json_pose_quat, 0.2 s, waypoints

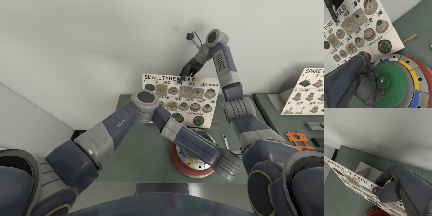R 575 -100 276, -57 52 -63, 77 7 -63, 0, tips 16 39 124, 21 51 125, 6 51 125, -12 49 121, -27 48 108. L 274 -184 140, 0 0 -100, -99 -13 0, 5, tips 18 -32 106, 18 -60 108, 6 -45 63, -10 -43 56, -22 -41 51. Base. Head 0 56. Camera 106 -3 705, 56 0 -83, 0 -100 0
{"right": {"position": [0.575, -0.100, 0.276], "rotation": [0.425, -0.680, -0.596, 0.048], "gripper": 0.000, "thumb": [0.016, 0.039, 0.124], "index": [0.021, 0.051, 0.125], "middle": [0.006, 0.051, 0.125], "ring": [-0.012, 0.049, 0.121], "little": [-0.027, 0.048, 0.108]}, "left": {"position": [0.274, -0.184, 0.140], "rotation": [0.002, -0.750, 0.661, 0.000], "gripper": 0.005, "thumb": [0.018, -0.032, 0.106], "index": [0.018, -0.060, 0.108], "middle": [0.006, -0.045, 0.063], "ring": [-0.010, -0.043, 0.056], "little": [-0.022, -0.041, 0.051]}, "base": [0.000, 0.000, 0.000], "head": [0.002, 0.972]}

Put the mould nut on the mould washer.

{"right": {"position": [0.576, -0.100, 0.276], "rotation": [0.426, -0.680, -0.595, 0.050], "thumb": [0.020, 0.081, 0.097], "index": [0.019, 0.028, 0.112], "middle": [0.005, 0.041, 0.119], "ring": [-0.011, 0.044, 0.118], "little": [-0.026, 0.049, 0.108]}, "left": {"position": [0.273, -0.185, 0.139], "rotation": [-0.001, -0.750, 0.662, -0.001], "gripper": 0.003, "thumb": [0.017, -0.032, 0.105], "index": [0.019, -0.056, 0.106], "middle": [0.006, -0.044, 0.065], "ring": [-0.010, -0.042, 0.058], "little": [-0.022, -0.041, 0.052]}, "base": [0.000, 0.001, 0.000]}
